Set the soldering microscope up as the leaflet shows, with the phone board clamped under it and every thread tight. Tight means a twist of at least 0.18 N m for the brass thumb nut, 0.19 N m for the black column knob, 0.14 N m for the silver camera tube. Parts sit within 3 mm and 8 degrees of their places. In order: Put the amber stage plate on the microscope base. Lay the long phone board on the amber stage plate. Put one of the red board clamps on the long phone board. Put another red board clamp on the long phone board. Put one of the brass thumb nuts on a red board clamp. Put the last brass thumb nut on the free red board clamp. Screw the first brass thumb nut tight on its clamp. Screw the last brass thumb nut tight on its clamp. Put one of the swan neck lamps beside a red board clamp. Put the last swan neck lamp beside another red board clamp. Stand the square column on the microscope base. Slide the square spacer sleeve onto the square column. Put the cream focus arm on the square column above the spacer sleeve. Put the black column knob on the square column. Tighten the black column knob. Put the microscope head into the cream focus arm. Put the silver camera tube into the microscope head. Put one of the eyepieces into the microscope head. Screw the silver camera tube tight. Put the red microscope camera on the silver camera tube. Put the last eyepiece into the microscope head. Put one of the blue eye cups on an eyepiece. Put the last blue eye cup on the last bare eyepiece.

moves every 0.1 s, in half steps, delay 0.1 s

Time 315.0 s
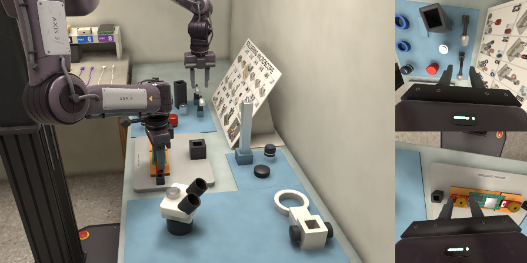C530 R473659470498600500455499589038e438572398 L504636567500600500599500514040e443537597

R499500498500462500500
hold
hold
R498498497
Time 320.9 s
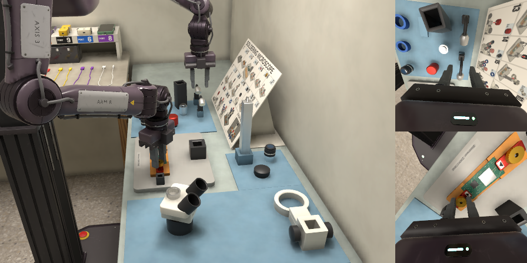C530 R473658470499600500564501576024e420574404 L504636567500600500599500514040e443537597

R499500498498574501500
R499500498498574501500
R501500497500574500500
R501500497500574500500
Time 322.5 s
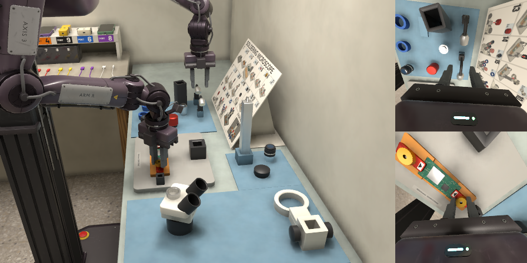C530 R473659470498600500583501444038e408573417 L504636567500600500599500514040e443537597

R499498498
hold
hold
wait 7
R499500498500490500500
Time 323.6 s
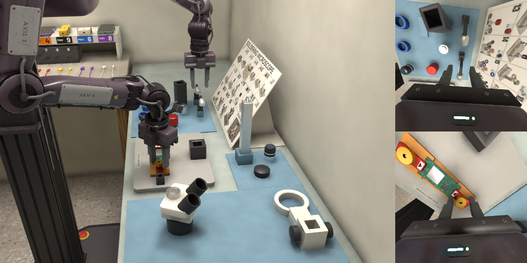C530 R473659470498600500583502444038e408573417 L504636567500600500599500514040e443537597

R497500499502466499500
R499500498502448499500
R498498497500440500500
R498498497501440502500
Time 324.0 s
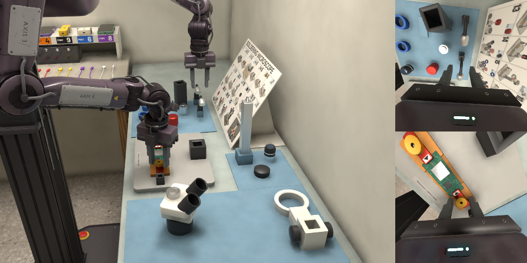C530 R473658470499600500597501476038e411574413 L504636567500600500599500514040e443537597

R498500497503440501500
R499500498502440499500
R499500498502442499500
R499498498503442501500
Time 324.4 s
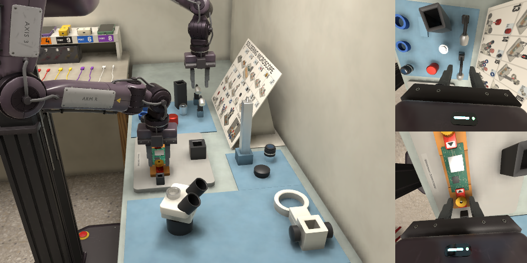C530 R473659470499600500599501517038e413574410 L504636567500600500599500514040e443537597

R499498498501440502500
R499500498500440500500
R499500498502442499500
R499500498503442501500
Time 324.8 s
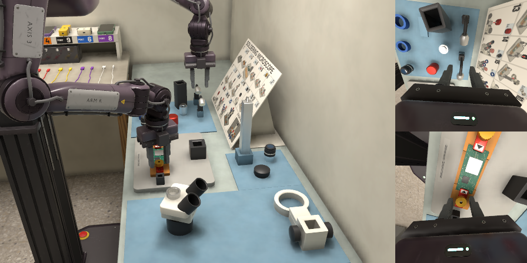C530 R473659470499600500577501564038e416574406 L504636567500600500599500514040e443537597

R498498501501440502500
R499498498500440500500
R499500498502442499500
R499500498503442501500
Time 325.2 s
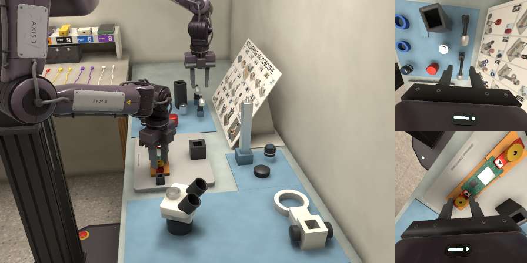C530 R473659470499600500540501592038e421574404 L504636567500600500599500514040e443537597

R499500498501440502500
R498500497500440500500
R499498498502442499500
R499498498501442502500
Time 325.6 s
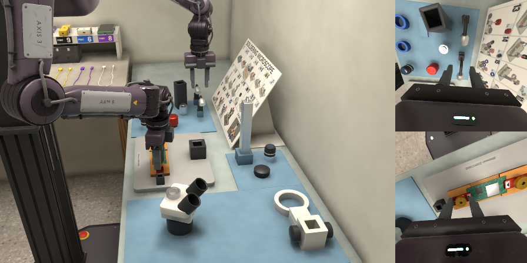C530 R473659470499600500500500600038e426574402 L504636567500600500599500514040e443537597

R499500498501442502500
R497500499502440499500
R499500498502440499500
R499500498501442502500
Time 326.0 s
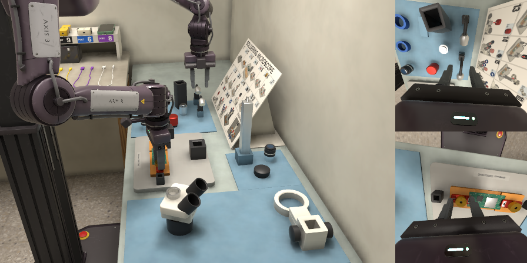C530 R473659470499600500455500589038e432573400 L504636567500600500599500514040e443537597

R499498498501442502500
R498498497500440500500
R498500497500450500500
R499500498500476500500
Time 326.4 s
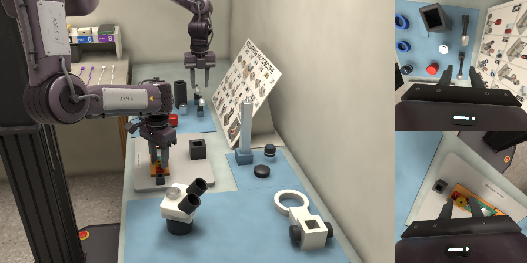C530 R473658470499600499421499561038e439572399 L504636567500600500599500514040e443537597

R497500499502494499500
R497500499
hold
hold
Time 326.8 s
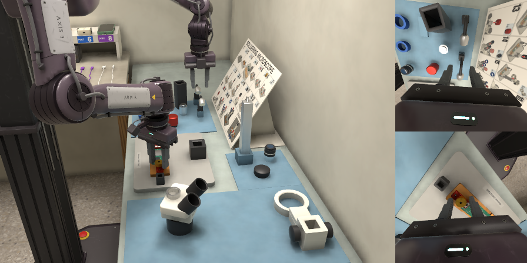C530 R473659470499600500417499556038e440572398 L504636567500600500599500514040e443537597

hold
hold
R499498498500500500493
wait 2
R499500498500500500504
R499500498500500500504
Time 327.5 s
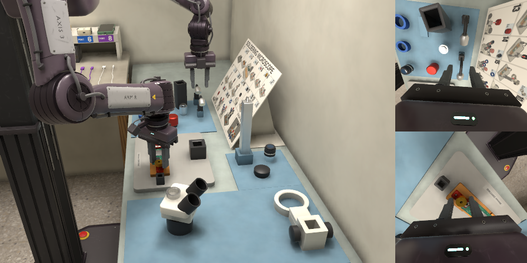C530 R473659470499600500417499556032e439572398 L504636567500600500599500514040e443537597

R499500498500500500504
hold
R499498498500500500504
hold
R499500498500500500493
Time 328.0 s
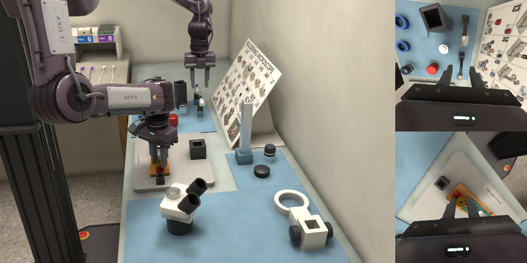C530 R473659470499600499417499556026e439572399 L504636567500600500599500514040e443537597

hold
hold
R497498499500500500504
hold
R499498498500500500504
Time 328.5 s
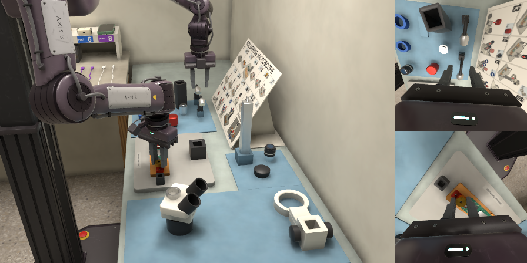C530 R473659470498600499417499555024e439572399 L504636567500600500599500514040e443537597

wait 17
R499498498502514499500
R499500498500544500500
R499500498500568500500
R499500498500576500500
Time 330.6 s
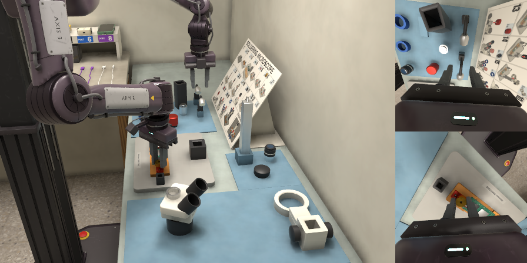C530 R473659470498600500437499578024e434573400 L504636567500600500599500514040e443537597

R499498498500576500500
R499498498498576501500
R499498498498576501500
R499500498499578498500
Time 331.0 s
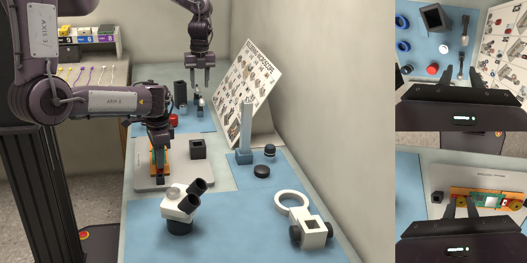C530 R473659470498600500492500600024e425574403 L504636567500600500599500514040e443537597

R498500497499576498500
R498500497498576501500
R498500497498576501500
R498500497498576501500
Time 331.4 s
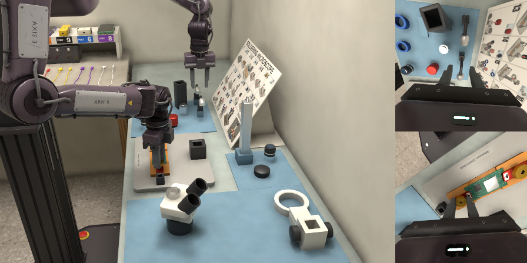C530 R473659470498600500550501587024e418574406 L504636567500600500599500514040e443537597

R498500497498576501500
R498498497497576499500
R498498497497576499500
R499498498498576501500
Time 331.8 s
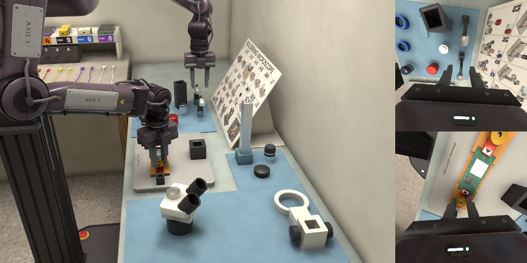C530 R473659470499600500586501551024e412574410 L504636567500600500599500514040e443537597

R499498498498576501500
R499500498500576500500
R499500498500578500500
R499500498498578501500
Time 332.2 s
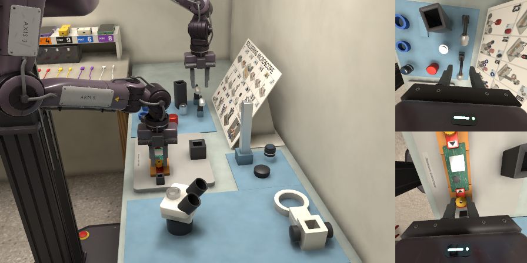C530 R473659470498600501599502486024e408573417 L504636567500600500599500514040e443537597

R499500498498576501500
R499500498499564498500
R499500498499534498500
R499500498500510500500
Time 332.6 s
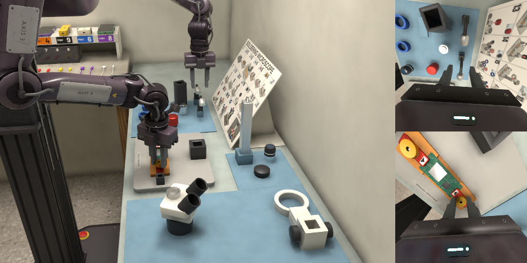C530 R473659470499600500583501445025e406573423 L504636567500600500599500514040e443537597

hold
hold
R499500498500500500514
hold
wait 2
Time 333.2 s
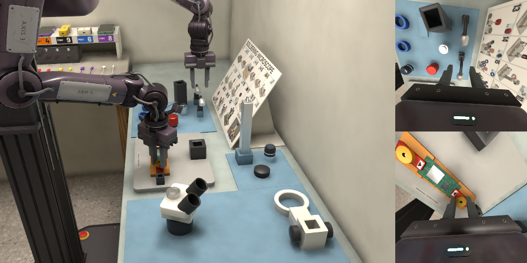C530 R473659470498600500583501444029e406573423 L504636567500600500599500514040e443537597

hold
hold
hold
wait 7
R499498498500490500500
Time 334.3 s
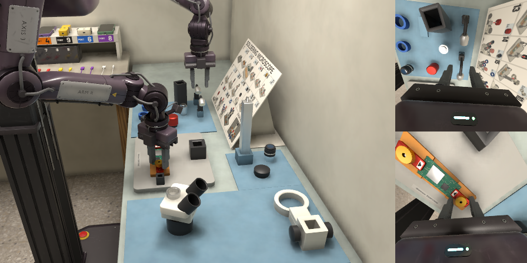C530 R473659470498600500583501444039e406573423 L504636567500600500599500514040e443537597

R499498498502466499500
R499500498502448499500
R499500498501442502500
R501498497501440502500
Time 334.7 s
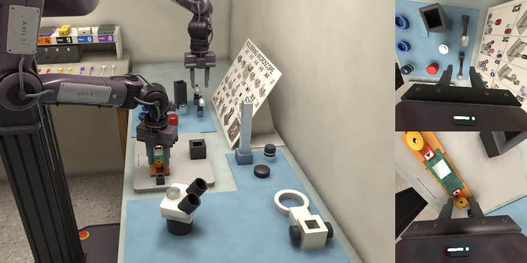C530 R473659470498600500598502481039e408573419 L504636567500600500599500514040e443537597

R499498498502440499500
R497500499502450499500
R499500498502474499500
hold
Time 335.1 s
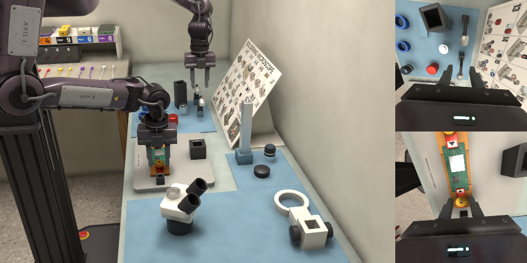C530 R473659470499600500599501511039e409573415 L504636567500600500599500514040e443537597

R497498499
R498498501
hold
hold
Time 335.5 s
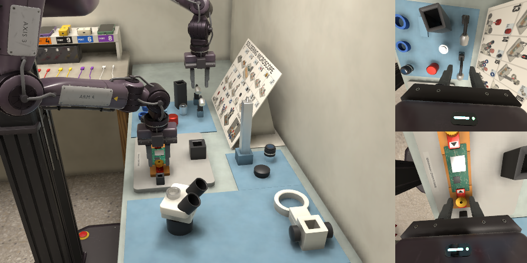C530 R473659470499600500599501510039e409573415 L504636567500600500599500514040e443537597

hold
R499500498500500500461
hold
hold
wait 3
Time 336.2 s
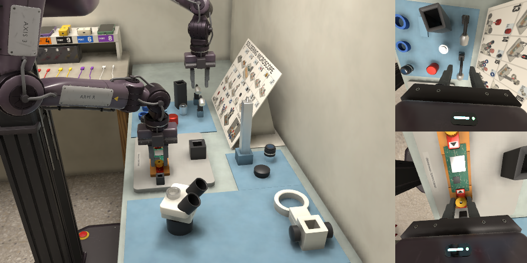C530 R473659470499600500599501510024e409573415 L504636567500600500599500514040e443537597

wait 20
R499498498500502500500
R499500498500510500500
R499500498500518500500
R499498498500520500500
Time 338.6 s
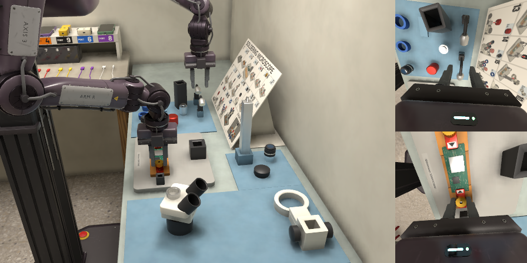C530 R473659470499600500600501504024e409573416 L504636567500600500599500514040e443537597

R499498498500514500500
R499498498500510500500
R499498498500508500500
R499498498500508500500
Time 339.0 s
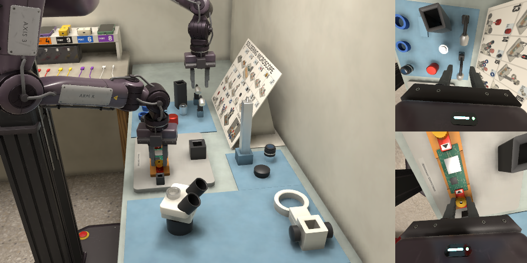C530 R473659470499600500600501495024e409573416 L504636567500600500599500514040e443537597

R499498498500508500500
R499498498500508500500
R499498498500508500500
R499498498500508500500
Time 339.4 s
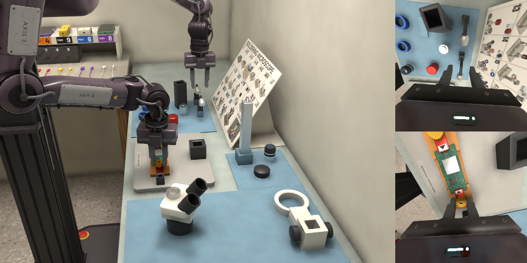C530 R473659470499600500599501490024e408573417 L504636567500600500599500514040e443537597

R499500498500498500500
hold
hold
hold
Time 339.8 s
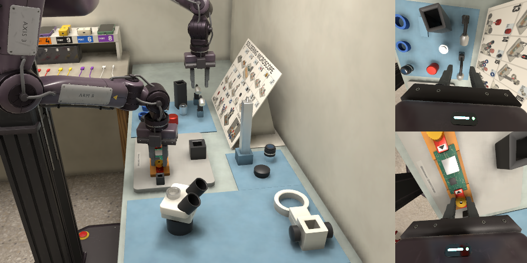C530 R473659470499600500600501491024e408573417 L504636567500600500599500514040e443537597

hold
R499500498500498500515
R499500498500498500514
hold
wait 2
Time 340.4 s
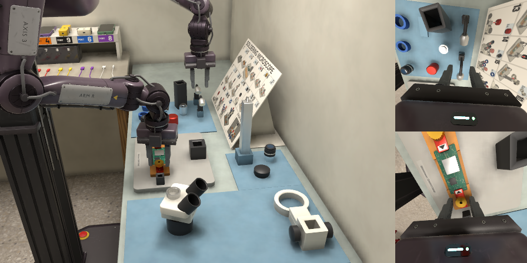C530 R473659470499600500600501492038e408573417 L504636567500600500599500514040e443537597

hold
hold
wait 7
R499490498 L499502498500500500494
R499480498 L497508499
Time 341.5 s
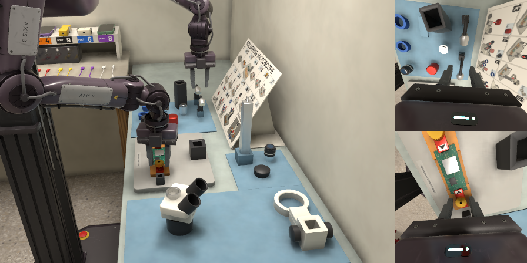C530 R473658471499600500600501492038e409573417 L504636567500600500599500514040e443537597

R496472498 L497514499500498500500
R498464497 L499518498500498500504
R499456498 L499520498
R501452497500500500512 L497520499500498500500
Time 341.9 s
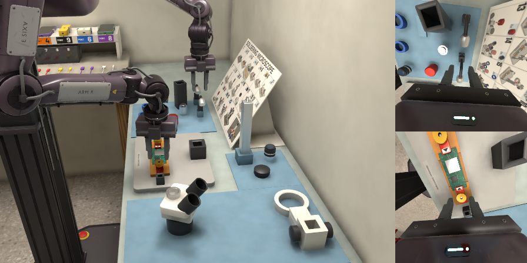C530 R473650470499600500600501492038e409573413 L504641567500600500599500515034e444539595

R508450490 L498520501
R517450479500498500500 L500518500
R532452464500494500500 L499516498
R546454450500490500500 L498514497
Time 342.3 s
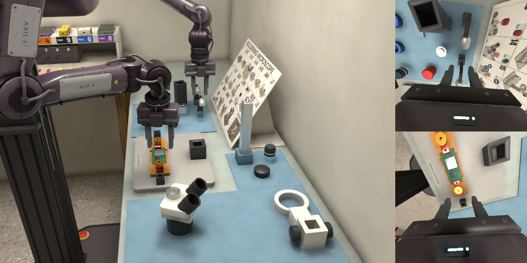C530 R479638465499600500600501495050e411573408 L504646568500600500599500515034e444541594

R554458444500488500500 L498514497
R559462441500488500500 L497514499
R564462438499488498500 L498514501
R565460435499488498500 L501516497
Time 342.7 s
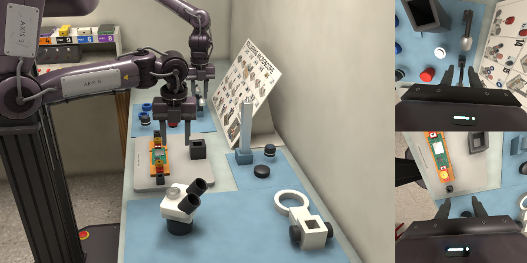C530 R491630453499600500600501503050e412574411 L504649568500600500599500515034e444542593

R564458433502488499500 L501516497
R566460434502488499500 L499514498
R571466440499492498500 L497514499
R575470450499496498500 L497514499
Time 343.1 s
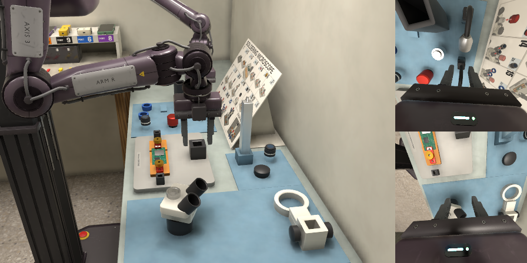C530 R506622439500600501599500512050e419576417 L504653568500600500599500515034e445544591

R578472458 L499514498
R580472458 L499514498
R583474462 L497514499
R582476464 L497512499
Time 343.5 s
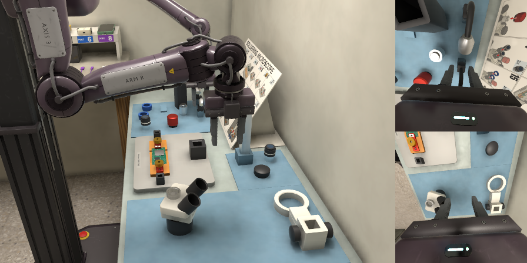C530 R524616430500600501599500512050e436577420 L504656568500600500599500515034e446545590

R570478468 L499510498
R556482472 L499508498
R537486480 L497506499
R522490486
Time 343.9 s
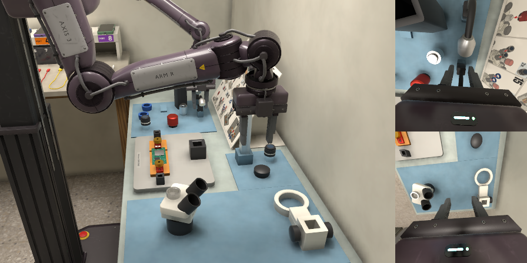C530 R538612424500600501599500512050e449575421 L504659568500600500599500515034e446546589

R509494492
hold
hold
hold
L499500498500500500494
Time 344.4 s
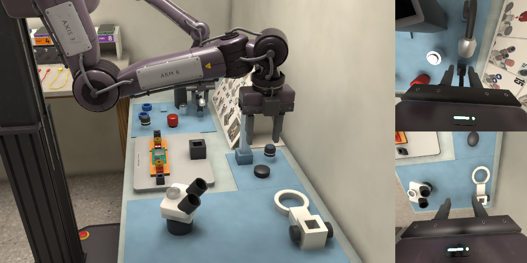C530 R539611424500600500599500512050e450574421 L504659568500600500599500515034e446546589

hold
L500498500
L500498500499500498504
L499498498
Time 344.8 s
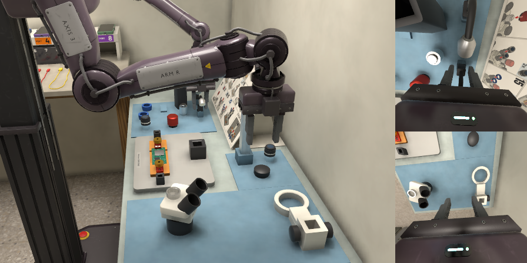C530 R539611424500600500599500512050e450574421 L504659568500600499599500515028e446546589

hold
hold
L497498499502498499479
hold
